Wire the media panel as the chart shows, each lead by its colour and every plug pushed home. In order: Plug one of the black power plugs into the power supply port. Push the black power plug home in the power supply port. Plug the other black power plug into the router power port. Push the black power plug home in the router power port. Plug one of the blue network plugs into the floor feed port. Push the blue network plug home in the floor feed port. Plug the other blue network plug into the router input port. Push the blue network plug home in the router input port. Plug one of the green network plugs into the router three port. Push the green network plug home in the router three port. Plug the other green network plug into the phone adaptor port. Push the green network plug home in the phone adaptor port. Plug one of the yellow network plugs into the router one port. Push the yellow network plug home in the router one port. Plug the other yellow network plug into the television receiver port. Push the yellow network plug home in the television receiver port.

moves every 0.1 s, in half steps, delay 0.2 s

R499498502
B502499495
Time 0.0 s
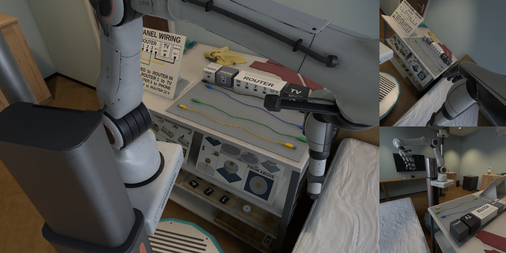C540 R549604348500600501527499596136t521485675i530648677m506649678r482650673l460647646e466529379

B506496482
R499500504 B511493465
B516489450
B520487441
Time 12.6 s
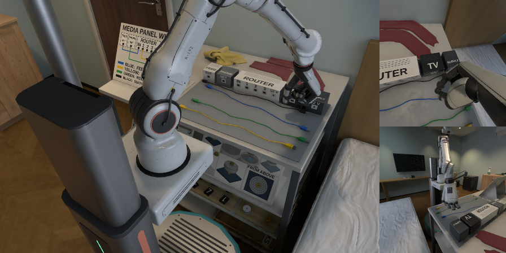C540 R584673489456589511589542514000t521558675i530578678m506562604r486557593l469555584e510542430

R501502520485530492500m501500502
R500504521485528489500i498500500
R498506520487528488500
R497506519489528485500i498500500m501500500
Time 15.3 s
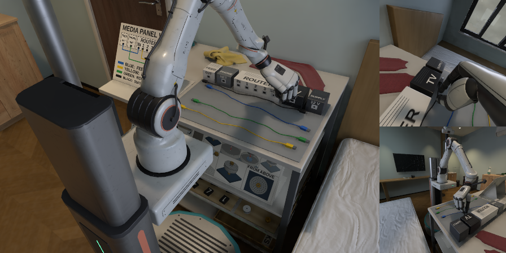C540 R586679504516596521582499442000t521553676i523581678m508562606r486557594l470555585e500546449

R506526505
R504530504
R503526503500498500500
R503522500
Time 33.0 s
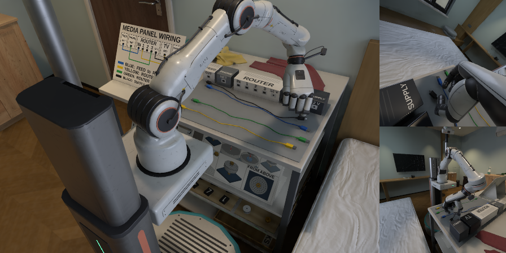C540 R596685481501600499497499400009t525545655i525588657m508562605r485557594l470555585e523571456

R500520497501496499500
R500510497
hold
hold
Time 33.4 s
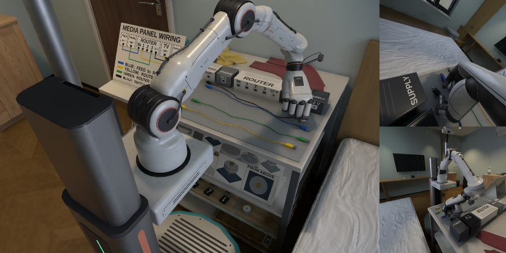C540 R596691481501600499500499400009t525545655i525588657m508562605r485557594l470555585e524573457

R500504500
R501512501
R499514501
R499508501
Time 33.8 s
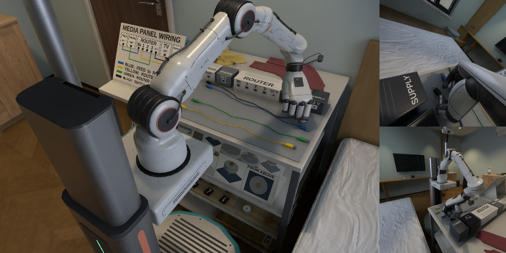C540 R596692481501600499500499400009t525545655i525588657m508562605r485557594l470555585e524574457

R499502499
R498500496
R498498490
R496496486
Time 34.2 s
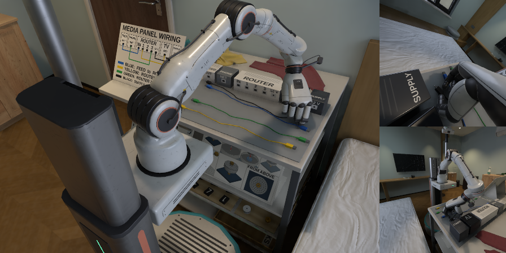C540 R596694481501600499500499400009t525545655i525588657m508562605r485557594l470555585e524575457

R493498483
R493498483
R495498488
Ri501500500
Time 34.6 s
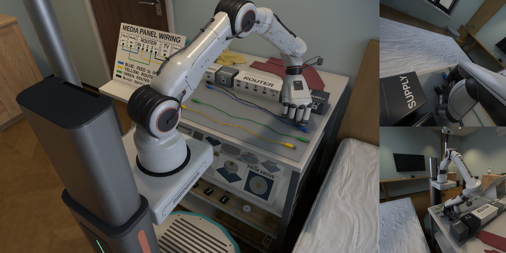C540 R595693478501600499500499400009t525545655i525588657m508562605r485557594l470555585e524573456

hold
hold
Ri499500500
hold
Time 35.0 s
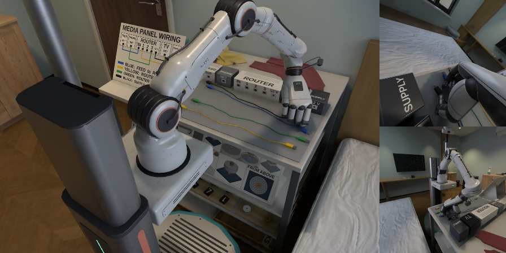C540 R595693478501600499500499400009t525545655i526588657m508562605r485557594l470555585e524572456

R499498501500504500500
R500498503500510500500
R503498506500518500500
R506498508500526500500
R506498508500532500500
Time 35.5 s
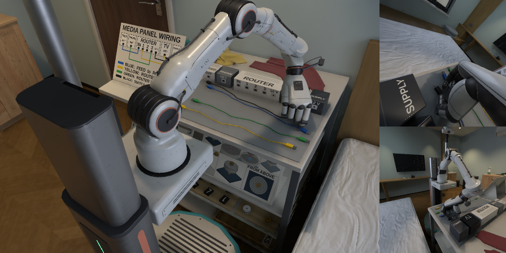C540 R595693479501600499492499400009t525545655i525588657m508562605r485557594l470555585e525575456

R503500503500534500500
R504500498501532501500
R507500495501530501500
R507500495500526500500
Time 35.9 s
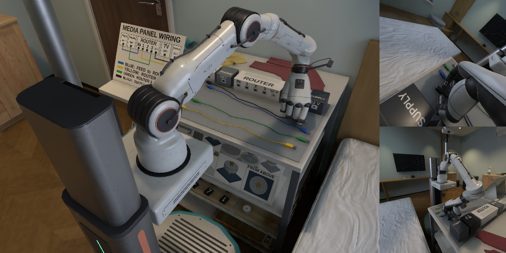C540 R596693480500600498468498405009t525545655i525588657m508562605r485557594l470555585e529583456

R504500498500518500500
R501500499501510499500
hold
hold
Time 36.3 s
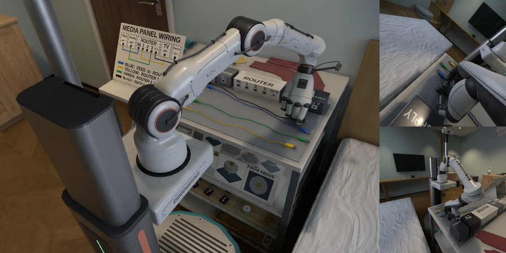C540 R598693479500600498454499411009t525545655i525588657m508562605r485557594l470555585e532588456

hold
R500500500
R501502499
hold
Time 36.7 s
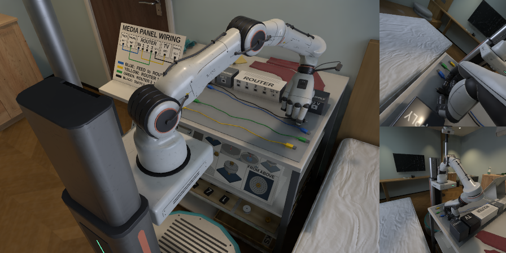C540 R598694479501600498454499411009t525545655i525588657m508562605r485557594l470555585e532588456

hold
hold
Rt500505500i501495500
hold
Ri500494500
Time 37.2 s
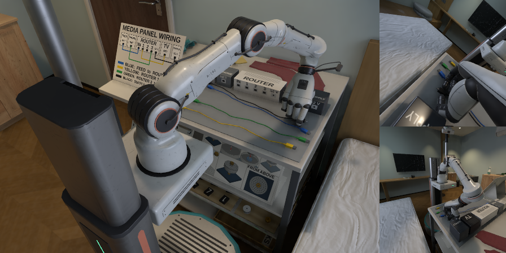C540 R598694479501600498454499411005t525547655i526586657m508562605r485557594l470555585e532588456

Rt500503500i500494500
Ri500494500
Rt500499500i500498499
Rt500501498i500497497m500500498r500500498l500501498
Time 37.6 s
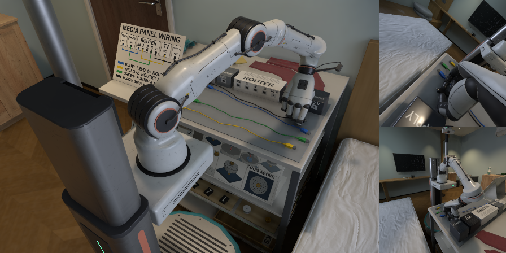C540 R598694479501600498454499411001t525550655i526582658m508562605r485557594l470555585e532588456

Rt500502498m501500495r500500496l501500496
Rt501505498i501496498r500500496l501501496
Rm500500495r500500496l501501496
Rm500500496r500501496l501501496
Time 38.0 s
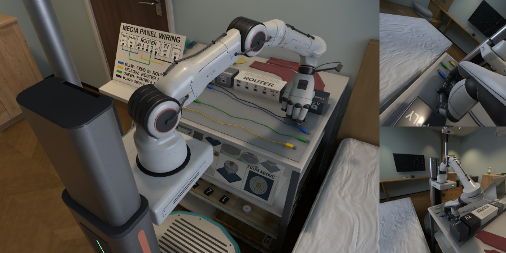C540 R598694479501600498454499411001t524549654i526581656m509562601r486557590l470556581e532588456

Rt500503499m500500496r500501496
Rm500500496r500501496l500501497
Rm500500496r500501496l500501497
hold
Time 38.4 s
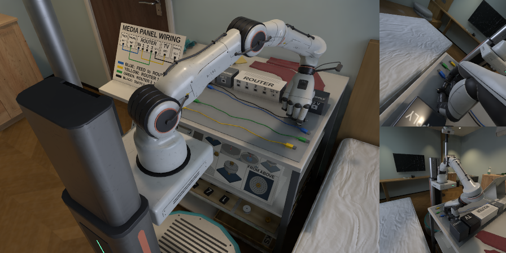C540 R598694479501600498454499411000t524550654i526581656m509562595r486558585l470558576e532588456

Rt500502499i500498499m500500499r500501500l501500500
Rt501500500i500499500m500500502r500500502l500499502
Rt500499500i500501500
Rt500498500i500502500
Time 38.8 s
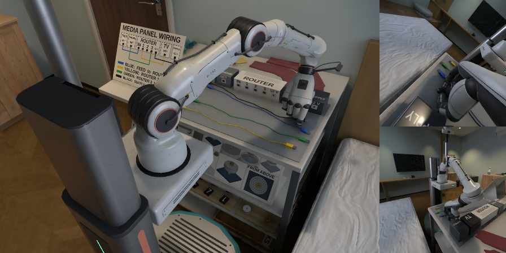C540 R598694479501600498454499411001t525549654i526581657m509562594r486558585l469557576e532588456

Rt500498500i500503500l501500500
Rt500497500i500503500
Rt500498500i499504500m500500503r500499503l501500502
Rt500499500m500500507r500500504l501498504
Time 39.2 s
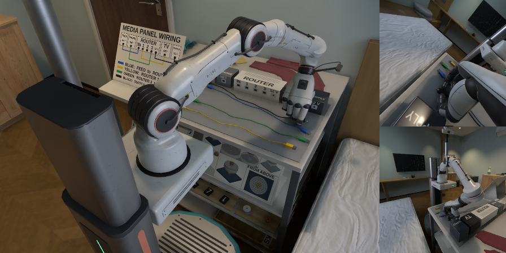C540 R598694479501600498454499411005t525547654i526584657m509562595r486558585l470557577e532588456

Rm500500507r499501505l501498504
Rm500500503r499501504l500499503
Rm500500503r500500503l500500503
R497500497m499500503r500500503
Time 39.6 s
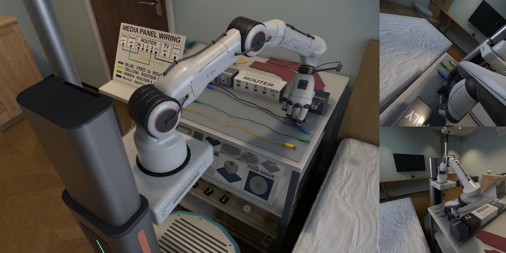C540 R598694479501600498454499411007t524546654i525587657m509562602r486558590l470555582e532588456

R497502497r500499502l500500502
R499502499
hold
hold
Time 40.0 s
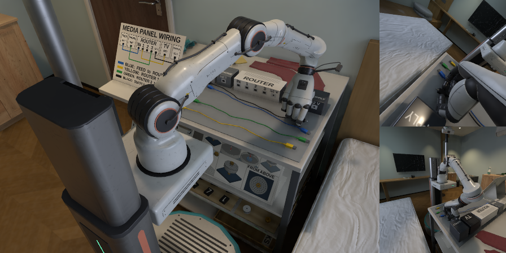C540 R598694479501600498454499411007t524546654i525587656m508561605r486557593l469555584e532588456

Rt500505500i500495500
hold
hold
Rt500503500i501495500
Rt500498500i500499500l501500500
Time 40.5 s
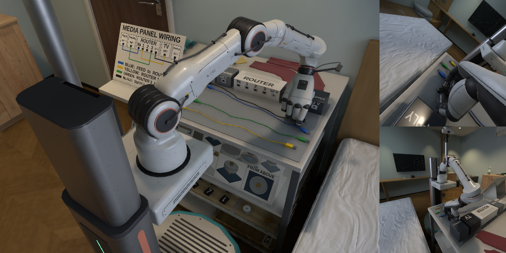C540 R598694479501600498454499411001t525550654i525584656m508561605r486557593l469555584e532588456

Rt500500499i500498499m500501498r500500498l501501498
Rt500502498m501500495r500500496l501501496
Rt500504499i500497499r500500496
Rm500500495r500500496l501501496
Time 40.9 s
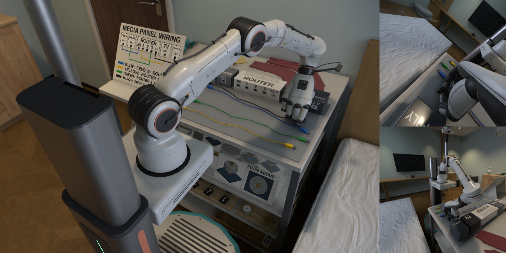C540 R598694479501600498454499411001t524549654i526582656m509562603r486557592l470556583e532588456

Rm500500496r500500496l501501497
Rm500500496r500501496l501501497
Rt501503499m500500496r500501496l500501497
Rm500501496r500501496l500501497
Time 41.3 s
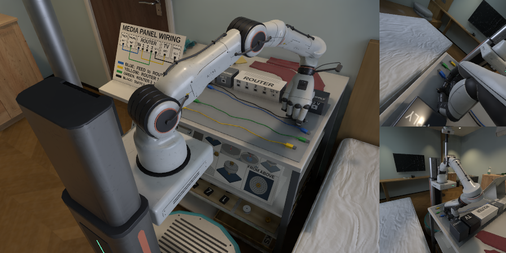C540 R598694479501600498454499411000t524550654i526582656m509562596r486557586l470557578e532588456

hold
Ri500497499m500501498r499502498
R499496499
R497488497
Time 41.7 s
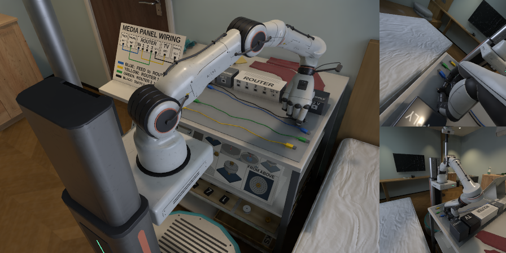C540 R598694479501600498454499411001t525551654i526582656m509563592r486559582l470558575e532588456

R496482496
R497478497
R498478496
R498480496
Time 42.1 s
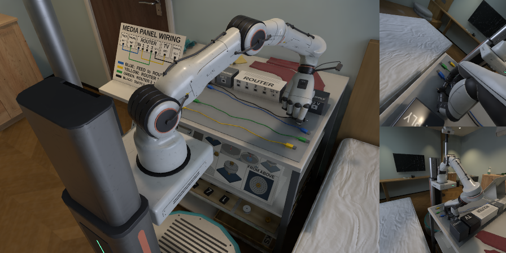C540 R597692479501600499454499411001t525550654i526582656m509563592r485559582l469558575e532586455

R497482497
R499482499
R497486497499500501500
hold
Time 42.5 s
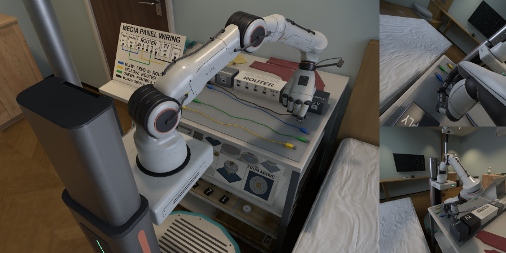C540 R597688478501600499454499411000t525551654i526582656m509563592r485559582l469558575e531583454

R499498499
hold
hold
R500498497500496500500t500506498i501495498
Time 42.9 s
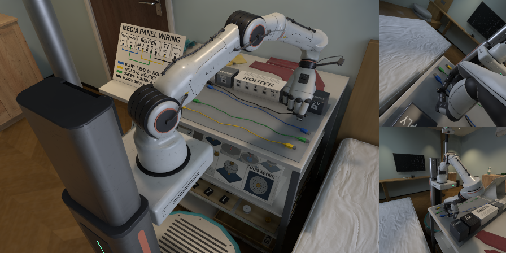C540 R597687478500600498454498411000t525551654i526582656m509563592r485559582l469558575e531583454

R500498497500490500500t501508497i502492497r500501499l500500499
R500498497500482500500t501508496m500501499r500501498l500501498
R501498499500478500500t501508496i501492496m500501498r500501498
R503496497501474499500i501492496r500501498
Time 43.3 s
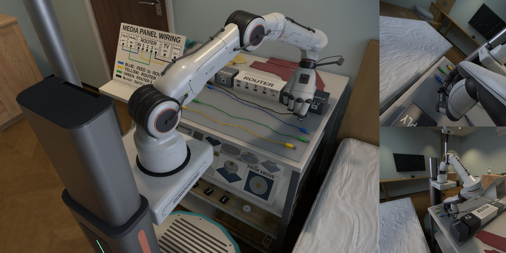C540 R598687478500600498459498409000t525551654i526581656m509563592r486560582l469558574e530582455

R503496497500470500500
R501496499500470500500
R501498499500470500500
R504498496500470500500
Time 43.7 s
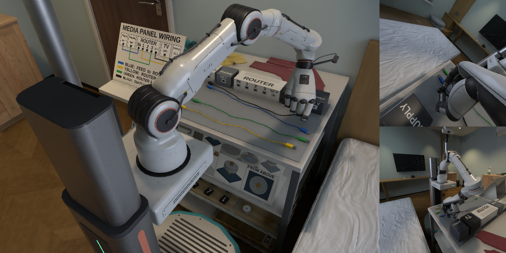C540 R599687478500600498479498402000t525551654i526581656m509564590r486561580l469559573e527577455

R506498497500470500500
R504498498500472500500
R504498498500472500500
R506498497500470497500
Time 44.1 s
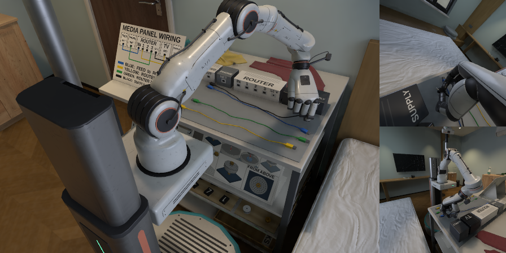C540 R600687477500600499502499400000t525551654i526581656m509564590r486561580l469559573e524572454

R504498498500470497500
R504498498500470500500
R504498498500470500500
R506498500500472500500
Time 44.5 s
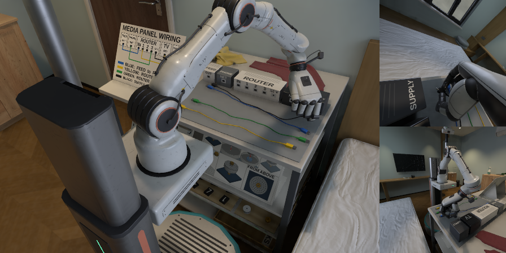C540 R601687477500600499525499403000t525551654i526581656m509564590r486561580l469559573e522566453

R506498503500470500500
R509498502501470499500
R509498502501470499500
R510500504500472500500
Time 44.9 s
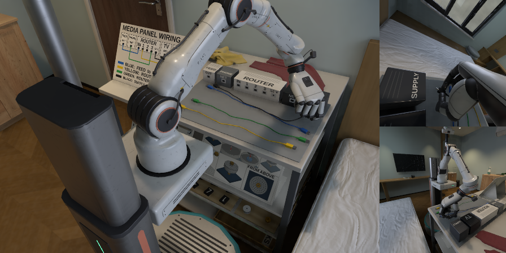C540 R603688478500600499549499413000t525551654i526581656m509564590r486561580l469559573e519562452

R512500505500472500500
R509500505501470499500
R509498505501470499500
R509498505501474499500
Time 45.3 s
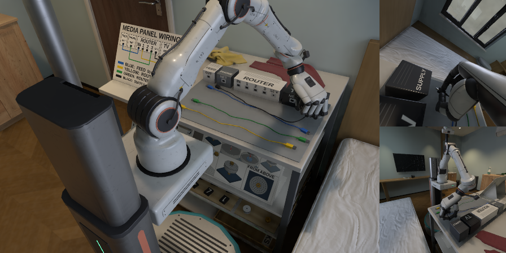C540 R606688479499600499565499424000t525551654i526581656m509564590r486561580l469559573e518559450

R507500504501476499500
R506498503500482500500
R507498501500486500500
R504498501
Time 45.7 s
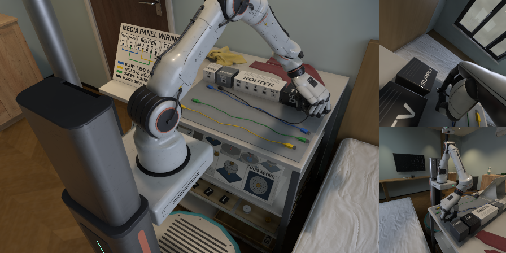C540 R607688481500600499579499438000t525551654i526581656m509564590r486561580l469559573e517557448

hold
hold
hold
R501500501
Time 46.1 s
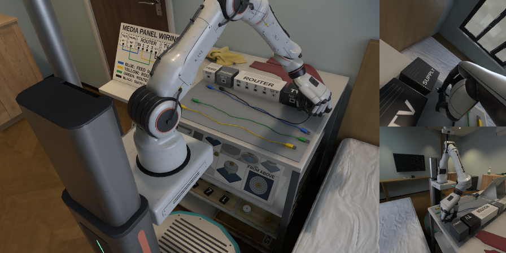C540 R608688481500600499581499442000t525551654i526581656m509564590r486561580l469559573e517557448

R505500507501502499500
R505498510
R506496511
R506496508501502499500
R505498507
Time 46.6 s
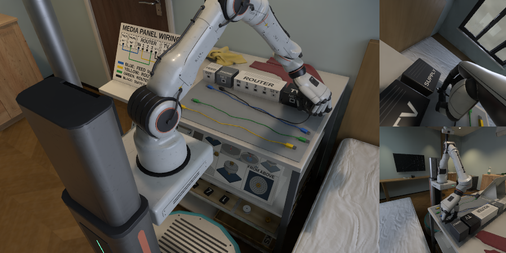C540 R610688483500600499581499441000t525551654i526581656m509564590r486561580l469559573e518558449

hold
hold
hold
R501498501
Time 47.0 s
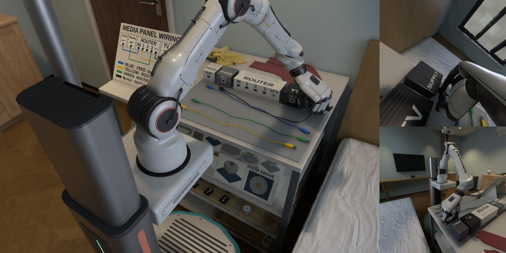C540 R611688484501600500580499440000t525551654i526581656m509564590r486561580l469559573e518559449

R503496503
R503496503
R501496501
R501496501
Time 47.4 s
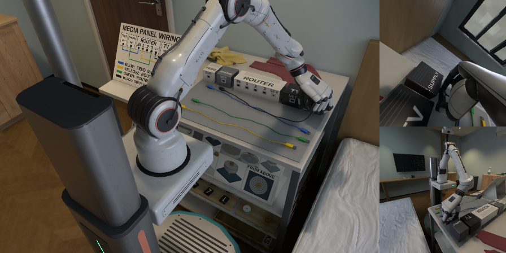C540 R611688485501600500580499440000t525551654i526581656m509564590r486561580l469559573e519560449

hold
R500498500t502509497m500500499
hold
hold
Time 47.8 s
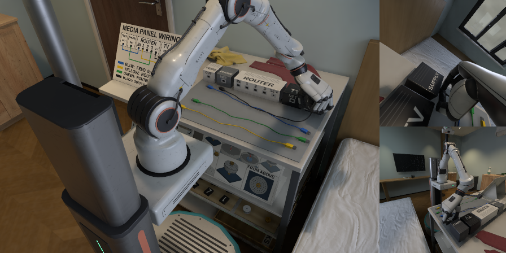C540 R611688485501600500580499440000t524551654i526581656m509564589r486561580l469559573e519560450

R500498500
R500498503
R502498504
R502498504
R503498506
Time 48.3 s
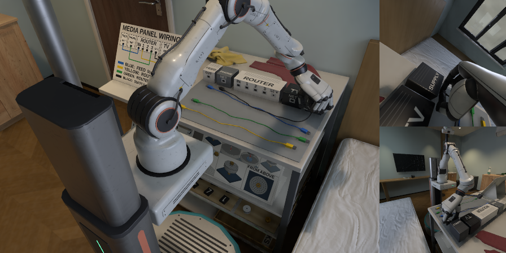C540 R612688486501600500580499440000t524551654i526581656m509564589r486561580l469559573e519560450

hold
R502498504
hold
hold
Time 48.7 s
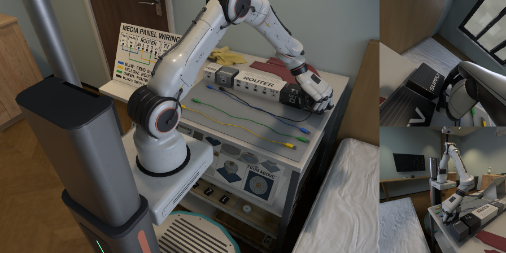C540 R612688486501600500580499440000t524552654i526581656m509564589r486561580l469559573e519560450

R502498504t504508496
R502496507
R503496508
R506498508
R508498510
R506498508
hold
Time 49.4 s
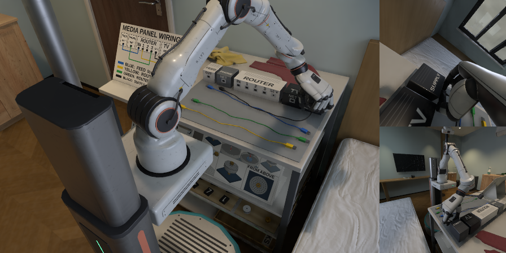C540 R613688487501600500580499440000t525551654i526581656m509564589r486561580l469559573e519561450

hold
hold
Rt501504498i500496498
Rt499500500i500499500
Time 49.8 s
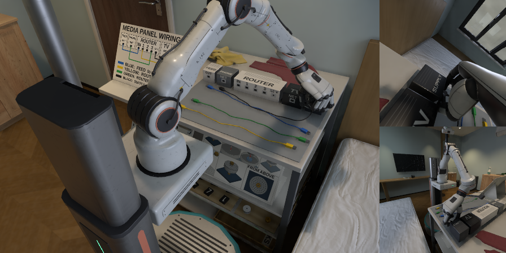C540 R613688488501600500580499440000t525551654i526581656m509564589r486561580l469559573e519561451

R500500500t500499500i500501500
R500500500t500499500i500502500
Rt501498500i500502500
Rt501498500i500503500
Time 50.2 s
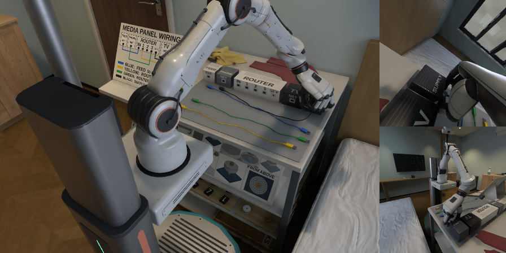C540 R613688488501600500580499440003t524549654i526583656m509564589r486561580l469559573e520562451

Rt501497500
hold
hold
hold
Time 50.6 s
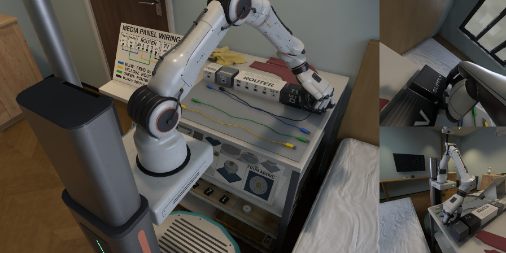C540 R613688488501600500580499440007t525546654i526585656m509564589r486561580l469559573e520562451

hold
R497498497503500497500
R495498493507500493500
R495498490510500492500
R494500489512498492500t500501500i500501500m500499504r500499502l500499502
R492500488514498488500m500498509r500498506l500500504
